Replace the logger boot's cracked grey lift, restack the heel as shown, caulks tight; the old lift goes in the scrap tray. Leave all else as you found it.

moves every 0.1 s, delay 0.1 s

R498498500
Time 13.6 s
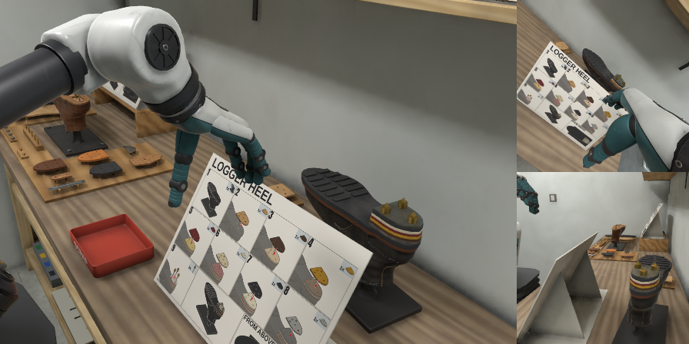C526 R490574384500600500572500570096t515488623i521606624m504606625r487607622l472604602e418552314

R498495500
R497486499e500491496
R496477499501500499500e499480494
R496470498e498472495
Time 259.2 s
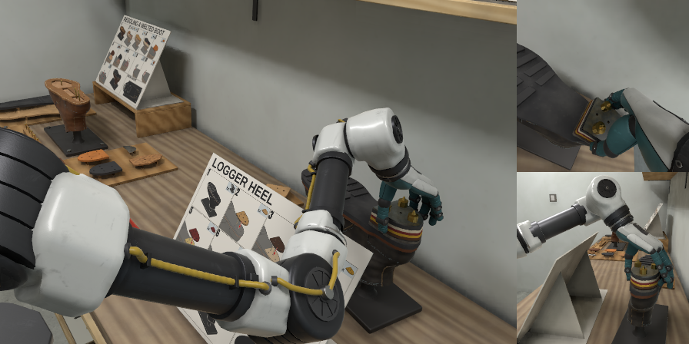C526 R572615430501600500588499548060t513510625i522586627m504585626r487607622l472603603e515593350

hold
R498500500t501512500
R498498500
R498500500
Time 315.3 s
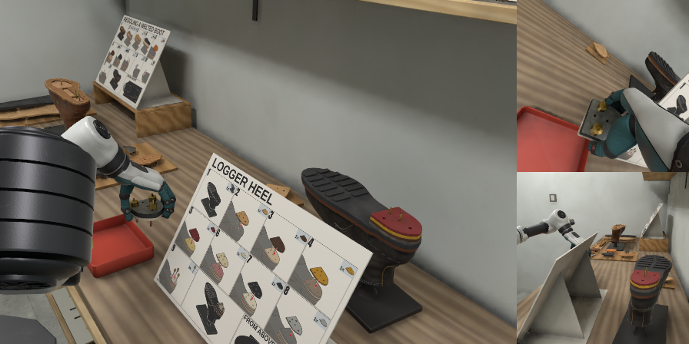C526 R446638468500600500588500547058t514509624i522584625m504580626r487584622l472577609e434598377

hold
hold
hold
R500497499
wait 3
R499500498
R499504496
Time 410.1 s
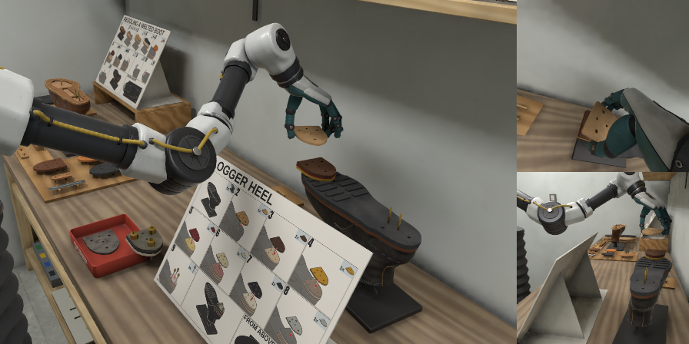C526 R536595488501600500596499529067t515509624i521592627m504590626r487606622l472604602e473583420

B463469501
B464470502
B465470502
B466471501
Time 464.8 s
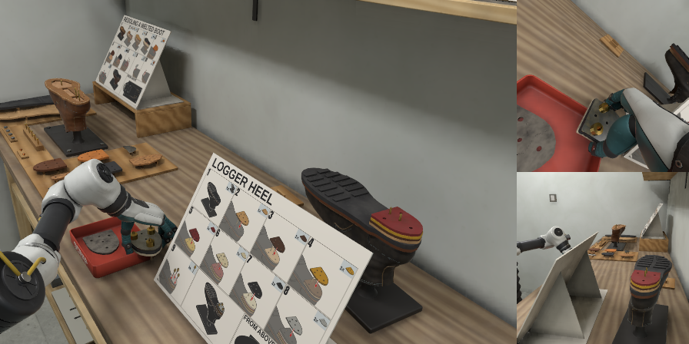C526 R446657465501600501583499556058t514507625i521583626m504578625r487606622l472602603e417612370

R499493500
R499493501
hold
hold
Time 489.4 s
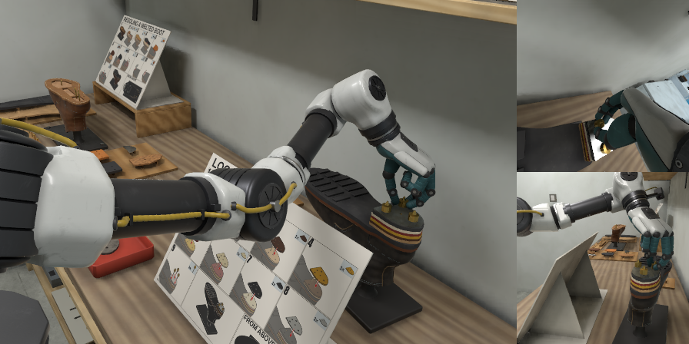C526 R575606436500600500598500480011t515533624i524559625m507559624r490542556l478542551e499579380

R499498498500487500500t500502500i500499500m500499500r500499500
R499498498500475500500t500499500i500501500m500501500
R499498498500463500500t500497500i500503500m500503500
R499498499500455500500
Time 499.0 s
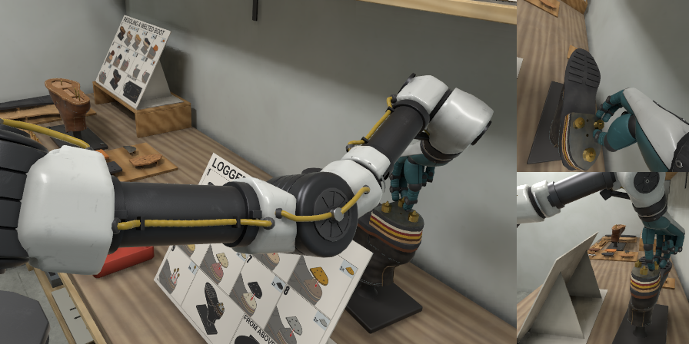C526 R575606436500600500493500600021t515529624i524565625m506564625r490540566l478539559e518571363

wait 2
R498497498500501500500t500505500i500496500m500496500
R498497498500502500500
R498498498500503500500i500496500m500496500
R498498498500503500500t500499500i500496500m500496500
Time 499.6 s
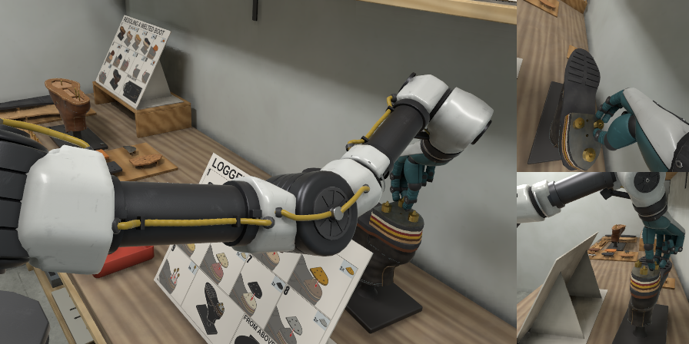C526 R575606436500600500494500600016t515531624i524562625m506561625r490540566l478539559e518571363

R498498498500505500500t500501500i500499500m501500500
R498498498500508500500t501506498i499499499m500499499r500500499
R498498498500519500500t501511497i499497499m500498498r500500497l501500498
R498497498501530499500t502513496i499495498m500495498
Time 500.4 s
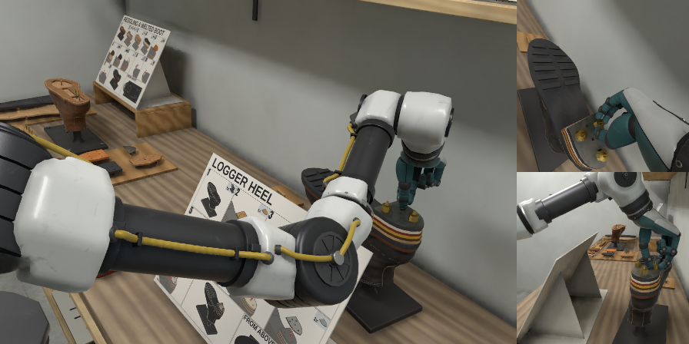C526 R575606435500600500550500587010t514534624i524560625m507559625r490540562l479540556e517583354

R498497499500556500500r500500497l500500498
R498498499500557500500
R498498499499554500500r500501498l500501498
R498497499499547500500
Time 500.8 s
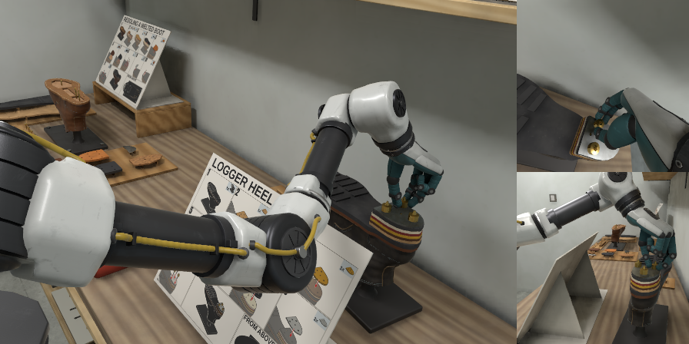C526 R575606435499600501596500528010t514533624i524559625m507558624r490540559l479540554e506587367

R498497499499532499500
R498497499499516499500i499495499r499501499l500501498
hold
hold
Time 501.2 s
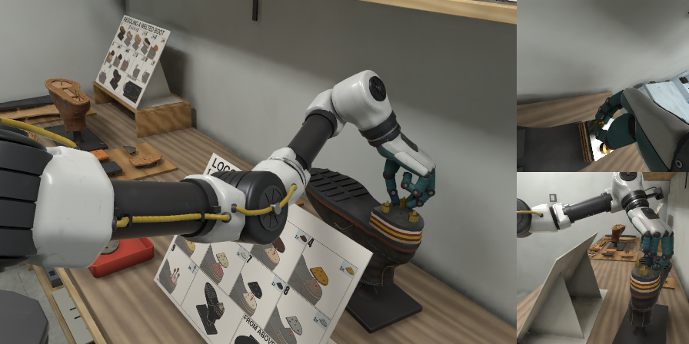C526 R575606436501600500598499481010t514533624i524559625m507559624r490541557l478541552e500579380

Rr500501499
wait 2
R499498499
hold
R500497499
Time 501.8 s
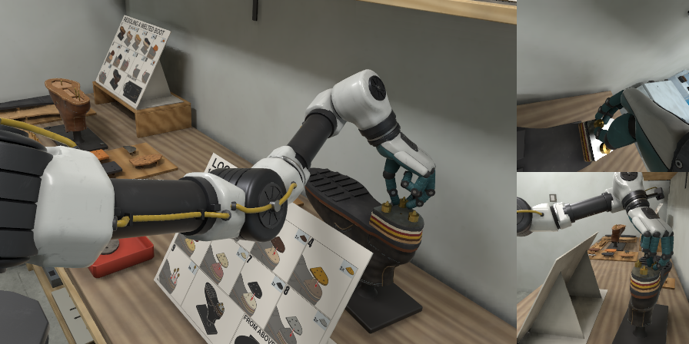C526 R575606436500600500598500481010t514533624i524559625m507559625r490542556l478542551e499579380

hold
hold
R499498499
R499498499500498500500t502509498i499497499m499497499r500501500
R499498499500488500500t501503500i500499500m500499500r500501500
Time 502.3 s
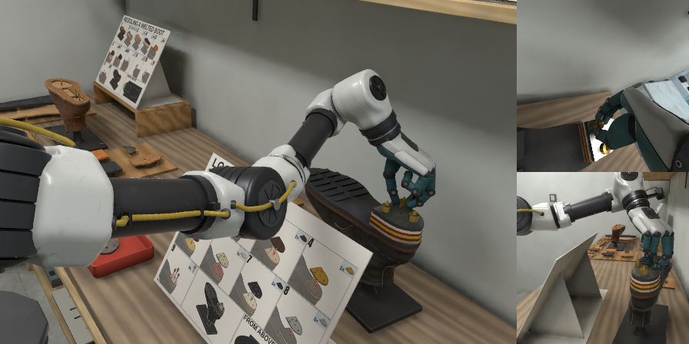C526 R575606436500600500598500481010t514533624i524559625m507558624r490542556l478542551e499578381

R499498499501475500500t500499500i500501500m500501500r500499500
R499498499501463500500t500497500i500503500m501504500r500499500
R499498499500455500500i500503500
R498498498500451500500i500503500
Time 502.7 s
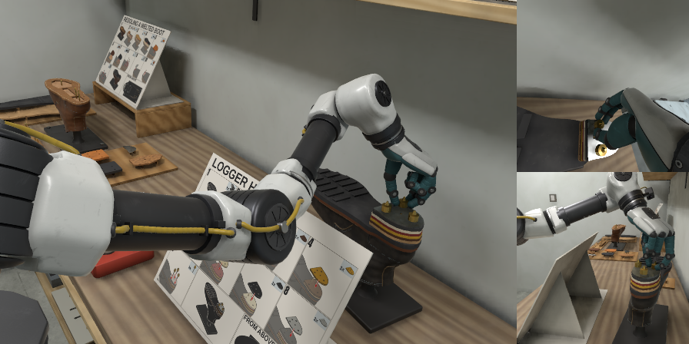C526 R575606436500600500599500511014t514531624i524560625m506560625r490542556l478542551e503585372

R498498498500450500500t500499500m500501500
R498498498500451501500i500502500m500501500
R498498499500451501500m500502500r500498503l500499501
R498498499501453500500t501500500r500499506l501498505
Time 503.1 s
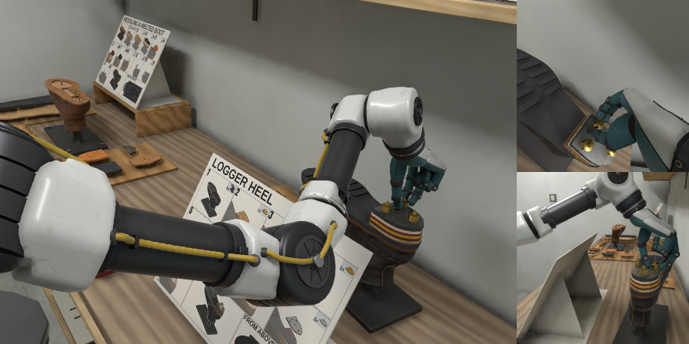C526 R575606436500600499570500572018t514529624i524563625m507562625r490542556l478542551e514586357

R499498499501456500500i500501500r500499505l500498504
R499497499501460501500r500500503l501498506
R498498499500465501500r500500502
R497498499500476500500r500500502l501500504
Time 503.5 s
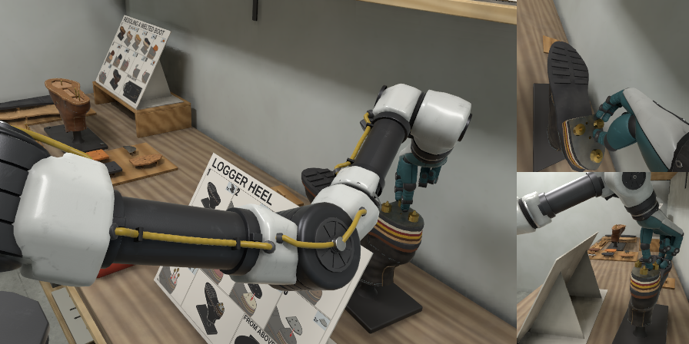C526 R575606436500600499515501599020t515529624i524564625m507564625r490540562l478539555e518577358

Rr500500502l500500502
R498498498500497500500r500500502
Rr500500502
R498497498
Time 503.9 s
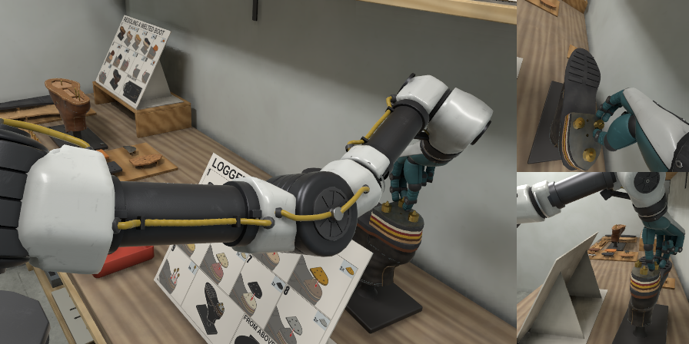C526 R575607436500600499493501600020t515529624i524565625m507564625r490540564l479539559e518571363

Rt500505500i500496500m499496500r500500501
R497498498501502500500
R497498498501503500500i500495500
R498498498500503500500t500499500i500495500m500496501
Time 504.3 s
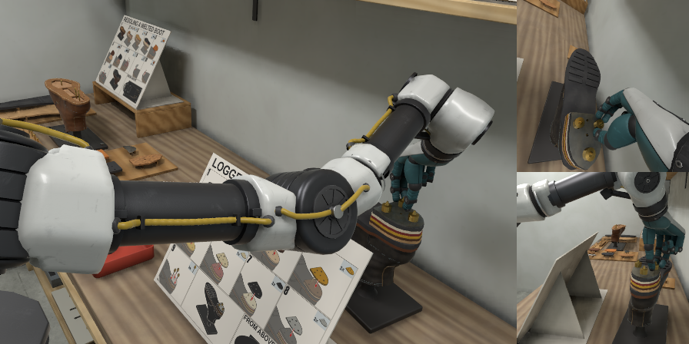C526 R575606436500600500494500600015t515531625i524562625m506561625r490540566l479539559e518571363

R498498499500503500500t501503499i500499500m501500500
R498498499500505500500t501508498i499498499m500498499r500500499l500500499
R498498498500510499500t502514496i499497498m500497498r500500497l501500497
R498497499500521499500t502514496i499496498
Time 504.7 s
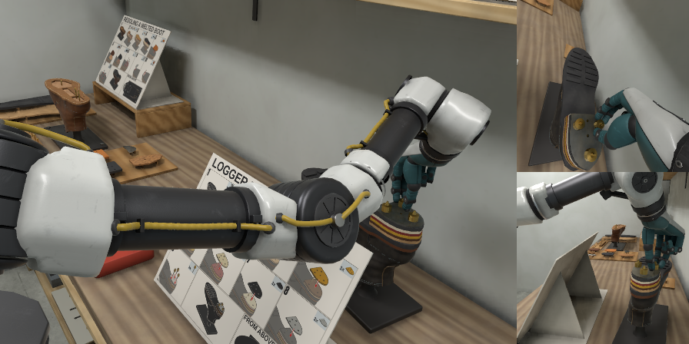C526 R575606436500600500499500600013t515532624i524559625m507560625r490540566l479539559e518573361

R498497499500532500500i499495498m500496498r500500497l501501497
R499497500501541500500r500500497l501501497
R499497500501544500500
R498497500500549500500r500500497l500500498
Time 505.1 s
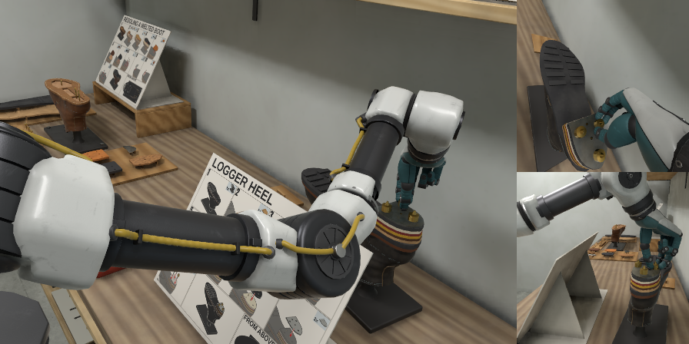C526 R575606436500600500538500592010t515534624i524560625m507559624r490540562l479540555e518582355

R499497500500554500500l500500498
R499497500500557499500r500501497l500500498
R499497500499558499500
R499497500499553500500
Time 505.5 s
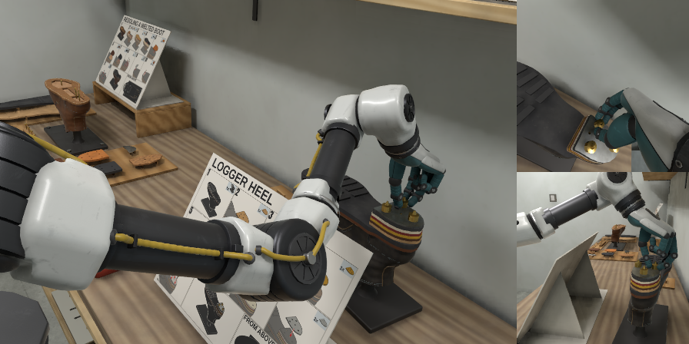C526 R575606436499600501585500552010t514533624i524559625m507559624r491540559l479540553e509588364

R499497500499544500500t502513496r499501499l500501499
R499497499499528499500
R498497498499513499500
R499497498t504513496r500501499l500501499
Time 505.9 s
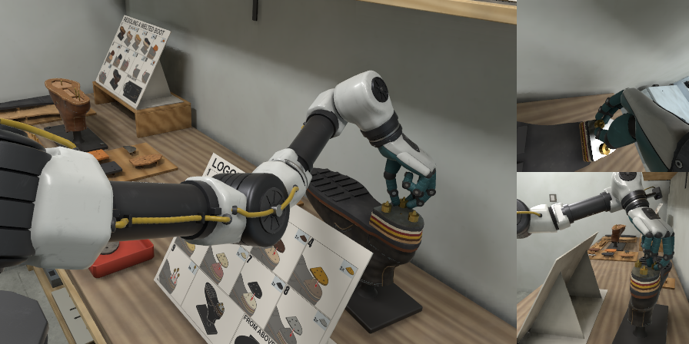C526 R575606436500600501599500483010t513533624i523559624m506559624r490542557l479541552e500579380

hold
hold
R499497499500488500500t503509498i500497499m500497499
R499498499500474500500t500502500i500499500m500499500
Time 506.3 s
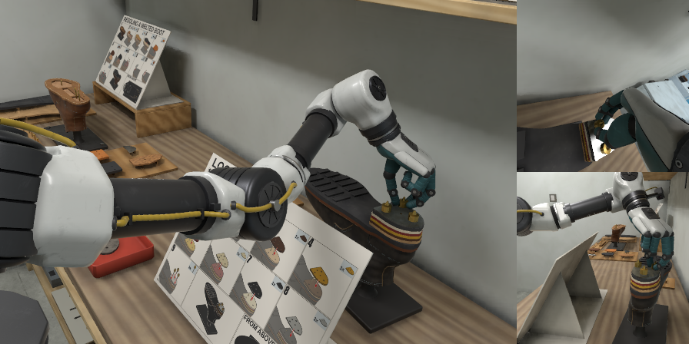C526 R575606436500600500598500481010t514533624i523559625m506559624r490542556l478542551e500579380

R499498498500462500500t500498500i500501500m500502500
R499498499500455500500t499497500i500504500m500504500
R499498499500451500500
R499497499500449500500i500501500
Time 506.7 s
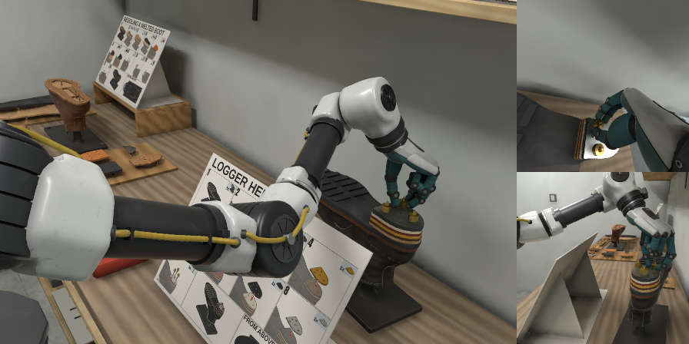C526 R575606436500600500596500526015t514531624i524561625m506561624r490542556l478542551e506587368

R498497499500450501500
R498497499500451501500t500499500r500499501l500499501
R499498499501453500500t501499500i500501500m500501500r500499504
R499498499501455500500m500501501l501498505
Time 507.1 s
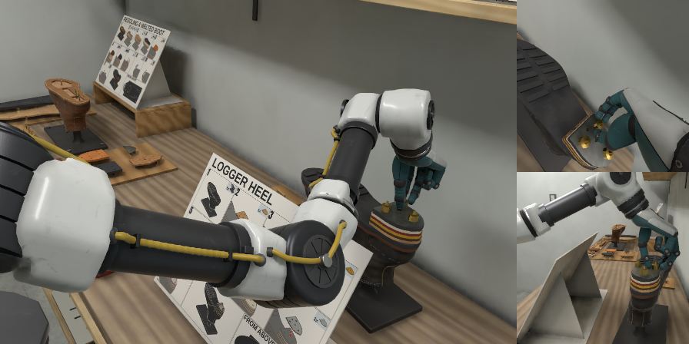C526 R575606436500600499557501582017t513530624i524562625m506563624r490542556l478541551e516584356

R499498499501460500500i500502501m500501501r500499503l500499504
R499497499500465501500t501500500m500501501r500499505l500499503
R498498499500476501500i500501500l500500502
R496497500501488500500r500500504
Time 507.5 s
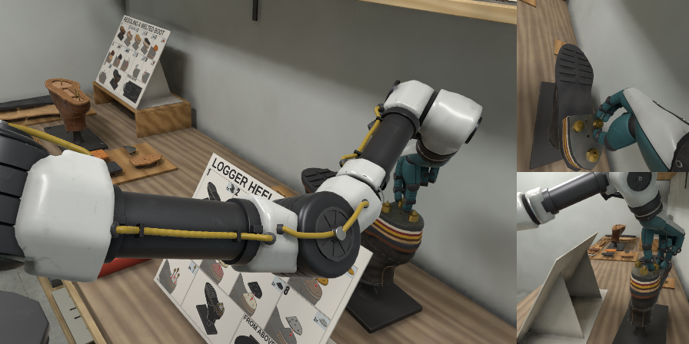C526 R576606436500600499504501600020t514529624i524564626m507564625r490540561l478540555e518574361

R497498498i500501500r500500502l501500502
Rr500500502
Rl500500502
Rl500500502
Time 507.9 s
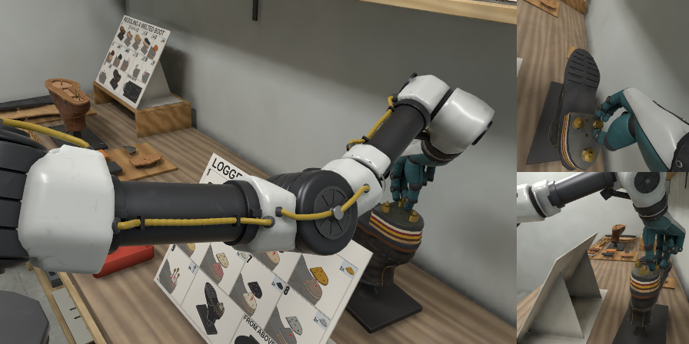C526 R576606436500600500493500600021t515529624i524565625m507564626r490540565l479539557e518571363

hold
R497498498
hold
hold
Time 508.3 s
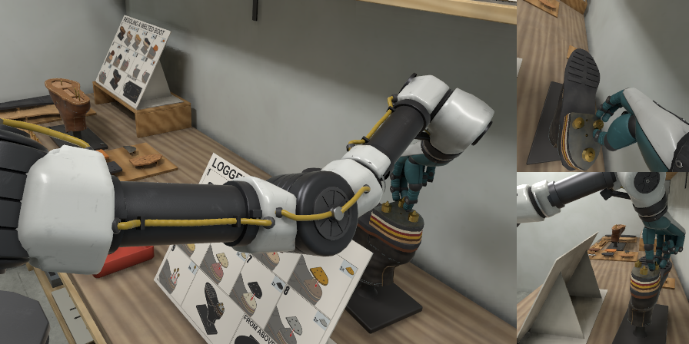C526 R575606436500600500493500600021t515529624i524565625m507564626r490540566l479539559e518571363

hold
R497498498500501500500t500505500i500495500m500494500
R497498499500502500500
R497498499500503500500t500505500i500494500m500494500
R497498498500503500500t500502499i500499499m500499499
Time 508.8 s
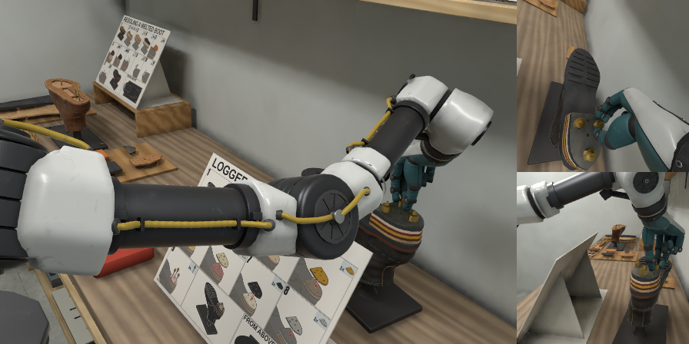C526 R575606436500600500495500600014t515531625i524561626m507560626r490540566l479539559e518572362

R498498498500504500500t501507498i499498499m500498498r500500499l500500499
R498498499500508500500t502512496i499496498m499495497r500500497l500500497
R498497499500519500500t502513496l501500497
R497497499500530500500i499495499m499494498r500500497
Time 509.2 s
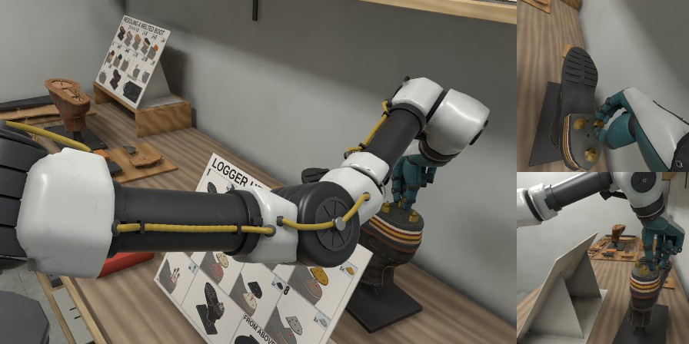C526 R575606436500600500502500600011t514533624i523559625m506559625r490540565l478539558e518574360

R497497499500539500500m500495498r500500497l501501498
R498497499500544500500l500500498
R498498500500549499500r500500497l500500498
R498497500500553499500i499495498r500500497l500500498
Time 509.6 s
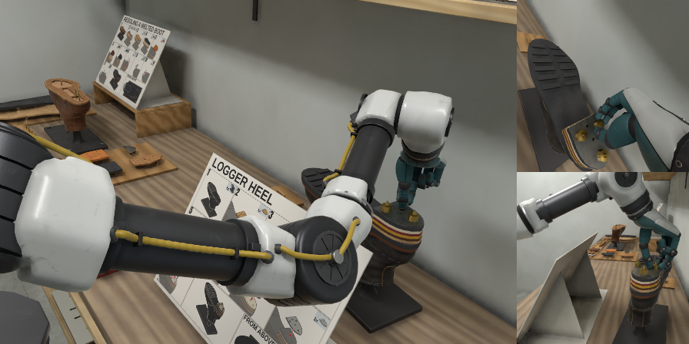C526 R575606436499600500550501587010t514534624i523559625m506559625r490540561l479540555e517583355

R498497500500556500500
R498498499500557500500r500501498l500501498
R498497499499554500500
R498497499499547499500
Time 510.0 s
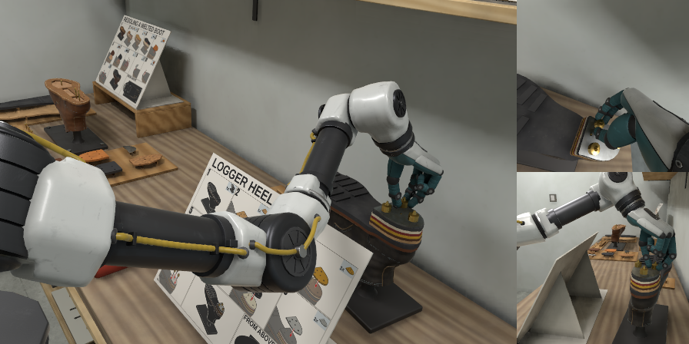C526 R575606436499600501596500528010t514533624i523559625m506558625r490540558l479540553e506587368

R498497499499532499500r499501498l500501499
R498497499499515499500
hold
R498497498500501500500r500502499
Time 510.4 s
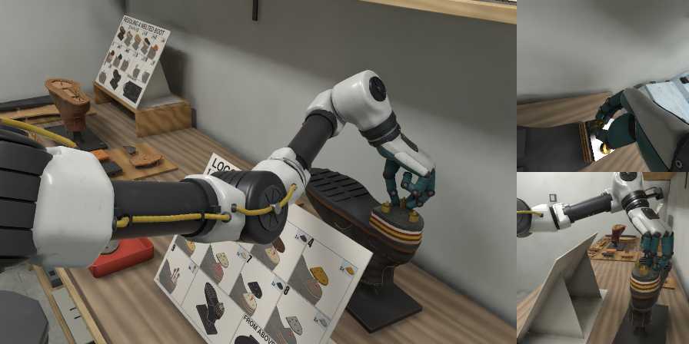C526 R575606436501600500598500481010t514533624i523559625m506559625r490541556l478541551e500579380

hold
hold
R498497499
hold
R498497499500493500500t501506498i500497499m500497499
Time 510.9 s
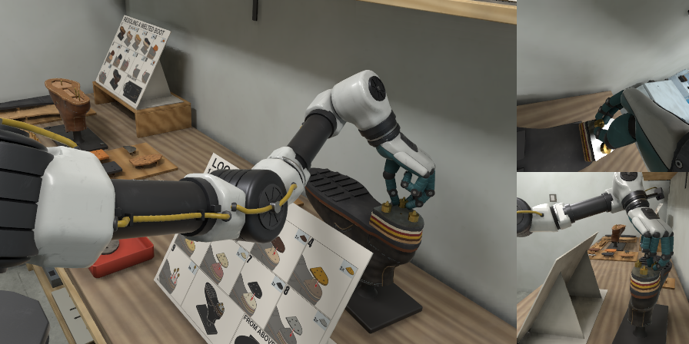C526 R575606436500600500598500480010t514534624i523559625m506559625r490543556l478542551e499579380

R498497499500481500500t500499500i500499500m500499500
R499498498500468500500t500498500i500502500m500502500
R499498498500459500500t500496500i500504500m500504500
R499498499500453501500
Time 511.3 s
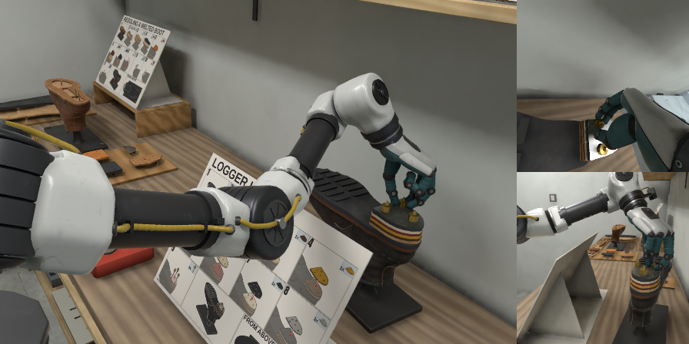C526 R575606436500600500600500504013t515532624i524560625m506559625r490543556l478542551e502584374

R498498499500452501500t500499500i500502500
R499498499500451500500m500502500r500498504l500499501
R499498498501451500500t500499500i500501500l501498505
R499498498501452501500t500499500r500498507l500499504
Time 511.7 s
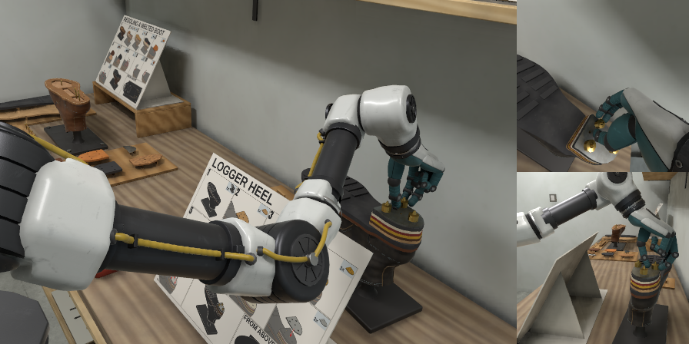C526 R575606436500600499576500565018t515530624i524563625m506563625r490543556l478541551e512587359

R499498498501454501500m500501500r500500504l500499503
R499497500501457501500r500500502l500500502
R499497499500462500500r500500502
R498498500500470500500l500500502
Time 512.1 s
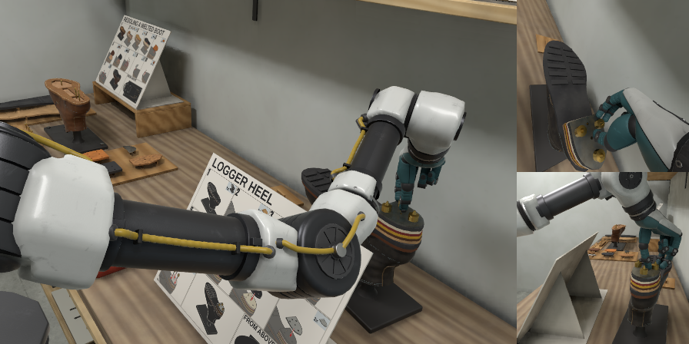C526 R575606435500600499521500598020t515529624i524564625m506564625r490541563l478540556e518579356

R497498499501484500500r500500502
Rr500500502l500500502
hold
Rl501500501
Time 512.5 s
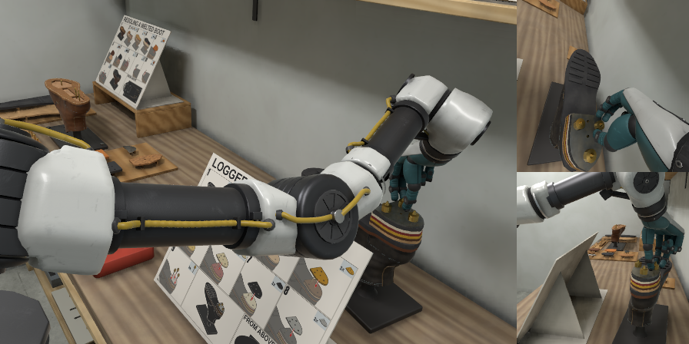C526 R575606436500600500493500600021t515529624i524564625m506565625r490541565l478540558e518572362

hold
Rl501499501
R498498499t500504500i500496500m500495500
R498498499500501500500
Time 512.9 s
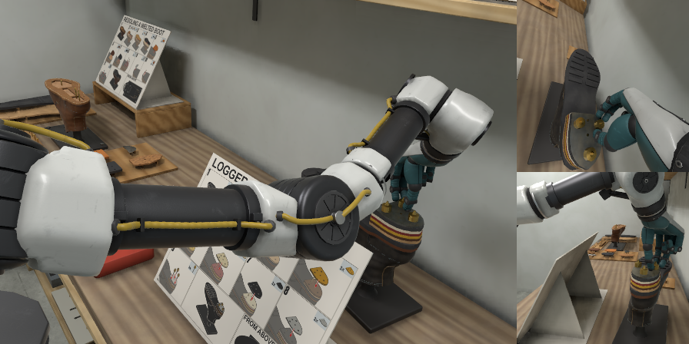C526 R575606436500600500494500600021t515529624i524564625m506565625r490541566l479539559e518572362

R498498499500502500500i500496500m500495500
R498498498500502500500t500499500i500496500m500496500
R498498498500503500500t501503500i500499500m500499500
R498498499500505500500t501507498i499498499m500498498r500500498l500501498
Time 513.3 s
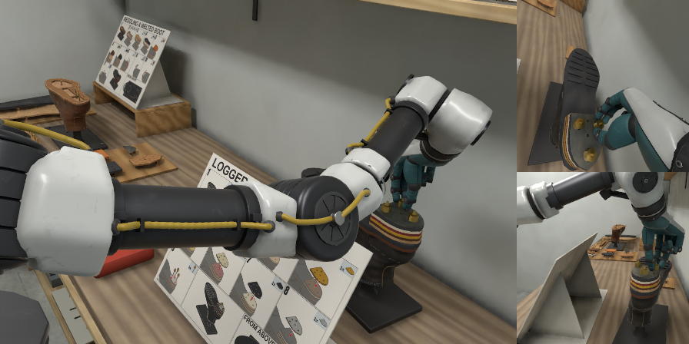C526 R575606436500600500496500600014t515531624i524560625m506559625r490541566l479539560e518572362

R498498499500511500500t501509498m500497498r500500497l501500497
R498498499500523500500t501510498i499496499m500496499l501500497
R497498499500534500500t501509498m500496499r500500497l501500497
R497498499500541499500r500500497
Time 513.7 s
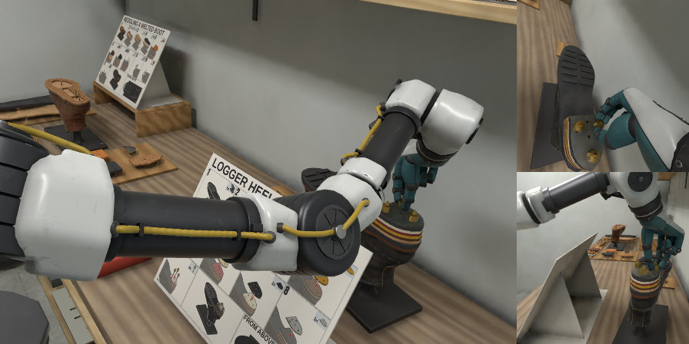C526 R575606436500600500513500599011t515533624i523559625m506559625r490541563l479539557e518577358

R498498499500544500500t501510497i499495499m500495498l500500498
R498498499500549500500t502511496i499495498m500494497r500500497l500500498
R498499499500555500500i499494498l500500498
R498498500500558500500r500501497l500501498
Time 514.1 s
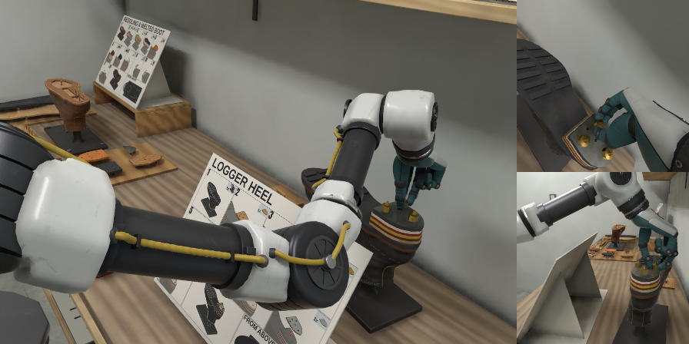C526 R575606436500600500567500574010t514533624i523559625m507559625r490540560l479539554e514586356

R498498500499557500500l500501498
R498498499499552500500t502512497i499495498
R498497499499543499500m499495498r499501498l500501499
R498497499499527499500
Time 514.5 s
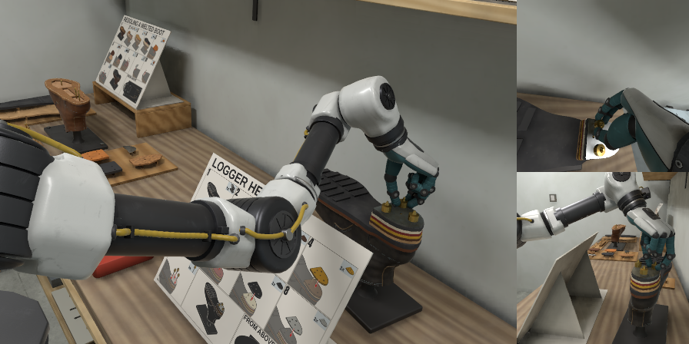C526 R575606436499600501600500505010t514533624i523558625m507558625r490541557l479540552e503584374

hold
hold
hold
hold
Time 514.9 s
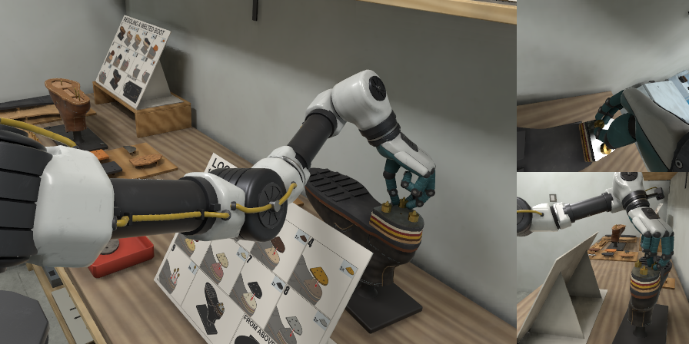C526 R575606436500600500598500481010t514533624i523558625m506559625r490542556l478541551e499579380

hold
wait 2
R499498499500488500500t501507498i500497499m500497499r500501500
R499498499500475500500t500501500i500499500m500499500r500500499
R499498498500462500500t500498500i500502500m500502500r500499500
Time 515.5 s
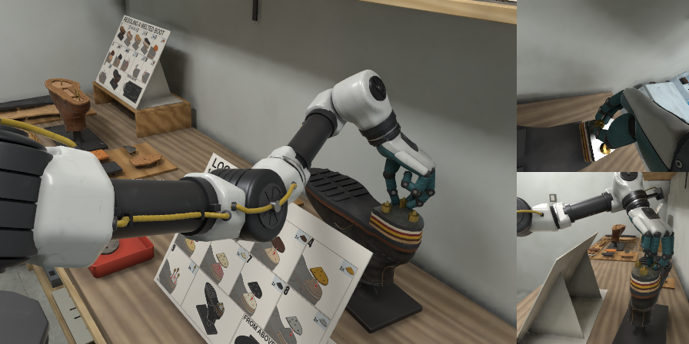C526 R575606436500600500599500486010t514533624i524559625m506559625r490542556l478541551e500580379

R499498498500455501500t500496500i500504500m500504500r500499500
R499498499500452501500
R499497499501451500500i500502500r500501500
R498497498501451500500i500502500m500502500r500500503l500498502
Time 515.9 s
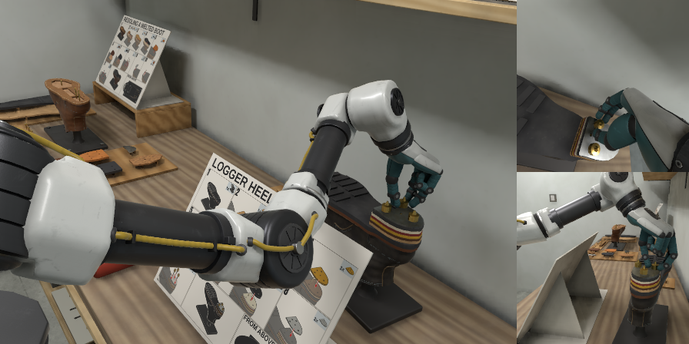C526 R575606436500600499590500544017t514529624i524562625m506562625r490541556l478541551e508587365

R498497498500451500500m500502500l500498505
R498497499500453501500r500499507l500500504
R499498499501456501500l501500503
R499498499501460501500r500499504
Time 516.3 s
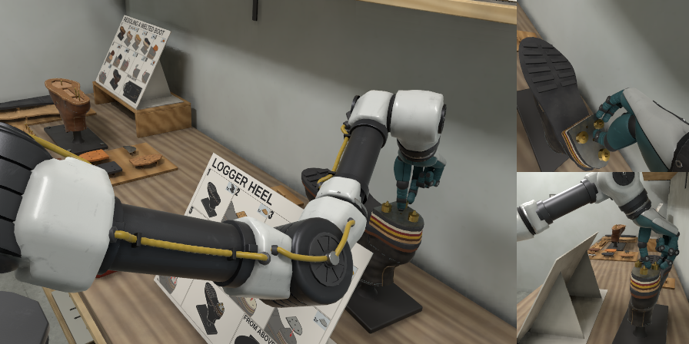C526 R575606436501600499542501591020t514529624i524564625m506564625r490541560l478539555e517582355

R499498499501465500500r500500502l500500502
R497497499501477500500r500500502l500500502
R497497499500489500500i500501500r500500502
Rl500500502
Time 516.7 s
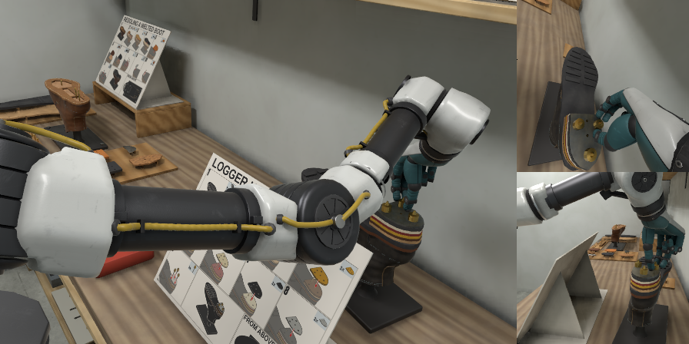C526 R575606436500600500496500600020t514529624i524564625m506564625r490540565l478540558e518572362

hold
Rl501500501
hold
hold
R497499498
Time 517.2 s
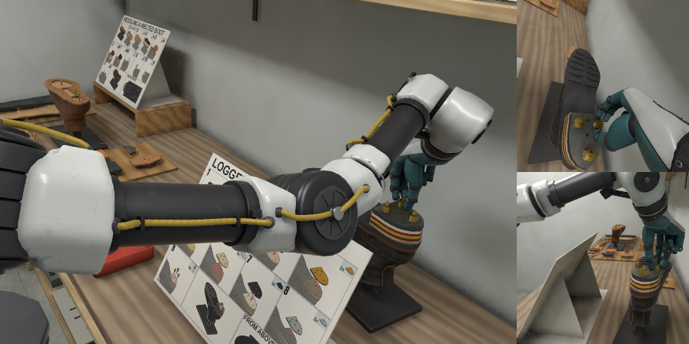C526 R575606436500600500494500600021t514529624i524565625m506564625r490540566l479539559e518571363

hold
hold
R498497498
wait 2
R498498498t501505500i500496500m500496500
